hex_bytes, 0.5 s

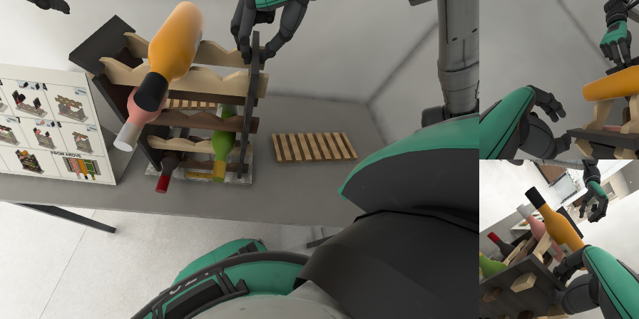R 37 147 307, -16 95 27, -99 -17 2, 8, tips 15 35 124, 24 57 126, 6 58 125, -11 43 56, -22 42 51. L -248 95 340, 45 80 39, -63 60 -50, 26, tips 15 -28 124, 23 -68 125, 6 -69 124, -10 -40 66, -21 -39 59. Base. Head -27 50. Camera 501, 6 84 54, 100 -7 0

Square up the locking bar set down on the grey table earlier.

800800800800800800FFF80080080080080080080080080080080080080080080084F8A18529799BCBB8B647ED8A882480B7BF8158007C281880180481A7FC80381A800800800800800
